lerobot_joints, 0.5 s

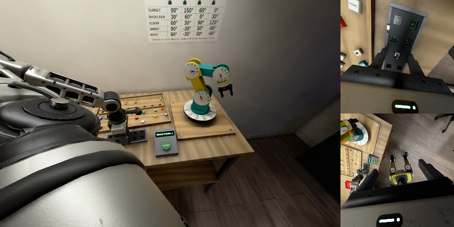R joints 156 -5 -140 46 -12 112 -146, 402 -41 536, 0 0 -100, 0 -100 0, 110. L joints 54 114 -95 131 74 -52 -12, 179 437 26, 0 0 -100, -55 -83 0, 57. Torso joints 463. Base. Head 45 43. Camera 99 59 481, 52 52 -68, 71 -71 0
{"right_j1.pos": 156.2, "right_j2.pos": -5.0, "right_j3.pos": -140.1, "right_j4.pos": 46.4, "right_j5.pos": -12.3, "right_j6.pos": 111.5, "right_j7.pos": -145.9, "right_grip.pos": 100, "left_j1.pos": 54.2, "left_j2.pos": 114.4, "left_j3.pos": -95.3, "left_j4.pos": 131.1, "left_j5.pos": 74.0, "left_j6.pos": -52.2, "left_j7.pos": -12.1, "left_grip.pos": 52, "t1.pos": 463.1, "forward.pos": 0.0, "left.pos": 0.0, "turn_left.pos": 0.0, "pan.pos": 44.9, "tilt.pos": 43.0}

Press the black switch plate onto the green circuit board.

{"right_j1.pos": 156.2, "right_j2.pos": -5.0, "right_j3.pos": -140.1, "right_j4.pos": 46.4, "right_j5.pos": -12.3, "right_j6.pos": 111.5, "right_j7.pos": -145.8, "right_grip.pos": 100, "left_j1.pos": 53.9, "left_j2.pos": 114.2, "left_j3.pos": -95.8, "left_j4.pos": 130.9, "left_j5.pos": 73.4, "left_j6.pos": -51.5, "left_j7.pos": -11.9, "left_grip.pos": 61, "t1.pos": 463.1, "forward.pos": -0.1, "left.pos": 0.0, "turn_left.pos": 0.0, "pan.pos": 44.9, "tilt.pos": 43.0}
